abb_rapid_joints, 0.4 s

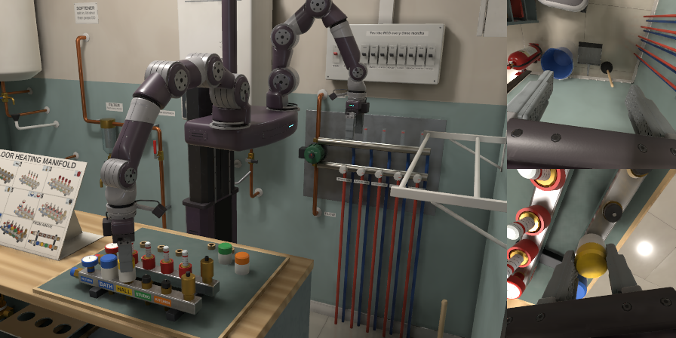R joints 88 63 19 62 0 36 47, 75 -681 974, 0 0 -100, 70 -72 0, 38. L joints 15 0 35 118 0 26 -15, 323 256 1154, 0 0 -100, 0 100 0, 94. Torso joints 914. Base. Camera 847 -1416 1505, -48 83 -28, 87 50 0
T_ROB_R: MoveAbsJ [88.4,63.2,18.8,61.7,0.2,36.3,47.4], vmax, fine, tool0;
T_ROB_R: g_MoveTo 38.3;
T_ROB_L: MoveAbsJ [14.8,0.4,35.2,118.3,0.1,26.2,-14.9], vmax, fine, tool0;
T_ROB_L: g_MoveTo 94.0;
Set_torso [913.7];
Set_base [0.0,0.0,0.0];

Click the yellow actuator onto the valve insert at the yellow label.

T_ROB_R: MoveAbsJ [88.3,64.5,18.8,60.9,0.1,35.8,47.5], vmax, fine, tool0;
T_ROB_R: g_MoveTo 28.6;
Set_base [0.1,-0.1,0.0];
